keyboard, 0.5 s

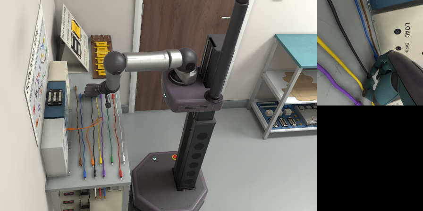R -257 1294 1417, -11 79 60, -98 0 -18, 1, tips 18 35 105, 18 59 106, 6 43 72, -10 40 64, -22 39 58. Base. Camera 1295, 7 68 73, 99 -11 0

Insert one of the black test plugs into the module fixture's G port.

> f1 z8 thumb -1 -6 2 index -1 5 3 middle 0 0 1 ring 1 0 2 little 0 0 1
